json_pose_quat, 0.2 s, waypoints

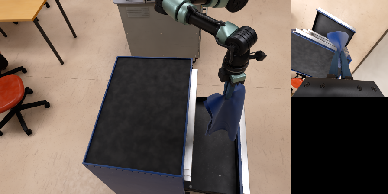R 329 260 1278, 0 -1 -100, 39 92 -1, 6. Camera 748 535 1971, -23 -53 -82, -81 57 -15
{"arm": {"position": [0.329, 0.260, 1.278], "rotation": [0.001, 0.197, 0.980, -0.005], "gripper": 0.006}}

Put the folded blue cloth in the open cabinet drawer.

{"arm": {"position": [0.326, 0.272, 1.277], "rotation": [-0.003, 0.222, 0.975, 0.000], "gripper": 0.003}}
